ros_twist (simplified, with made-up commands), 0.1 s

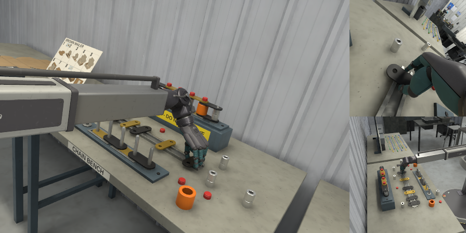R 850 -75 872, 8 1 -100, 9 -100 0, 17, tips 15 19 124, 22 72 124, 6 28 74, -12 69 121, -28 85 105. Base. Camera 170 -496 1311, 73 59 -35, 68 -71 21

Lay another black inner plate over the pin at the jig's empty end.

twist: {linear: {x: -0.004, y: 0.008, z: 0.067}, angular: {x: 0.02, y: 0.00, z: 0.09}}
gripper: {position: 0.002}
thumb: {thumb_x: 0.000, thumb_y: 0.000, thumb_z: 0.000}
index: {index_x: 0.000, index_y: 0.000, index_z: 0.000}
middle: {middle_x: 0.000, middle_y: 0.000, middle_z: 0.000}
ring: {ring_x: 0.000, ring_y: 0.000, ring_z: 0.000}
little: {little_x: 0.000, little_y: 0.000, little_z: 0.000}
cmd_vel: {linear: {x: 0.000, y: 0.000}, angular: {z: 0.00}}
